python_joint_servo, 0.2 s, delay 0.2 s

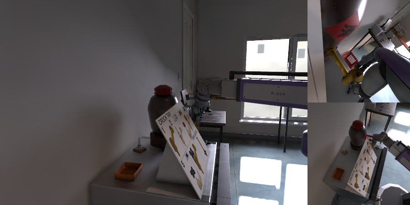R joints 41 91 57 -25 -62 43, 489 -461 1019, 0 0 -100, 19 -98 0, 31, tips 15 23 122, 24 69 123, 6 68 122, -8 31 75, -17 31 66. Torso joints 711. Base. Camera 594 729 1324, 10 -98 -16, -99 -10 -2
arm.servo_j([0.721, 1.587, 0.057, -0.429, -1.089, 0.758])
arm.gripper.move(0.031)
arm.move_thumb(0.015, 0.023, 0.122)
arm.move_index(0.024, 0.069, 0.123)
arm.move_middle(0.006, 0.068, 0.122)
arm.move_ring(-0.008, 0.031, 0.075)
arm.move_little(-0.017, 0.031, 0.066)
torso.move(0.711)
base.move(0.000, 0.000, 0.000)

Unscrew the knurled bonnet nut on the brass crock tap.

arm.servo_j([0.889, 1.589, 0.056, 0.242, -0.987, -0.408])
arm.gripper.move(0.016)
arm.move_thumb(0.016, 0.040, 0.117)
arm.move_index(0.023, 0.057, 0.121)
arm.move_middle(0.006, 0.062, 0.120)
arm.move_ring(-0.008, 0.029, 0.069)
arm.move_little(-0.016, 0.030, 0.060)
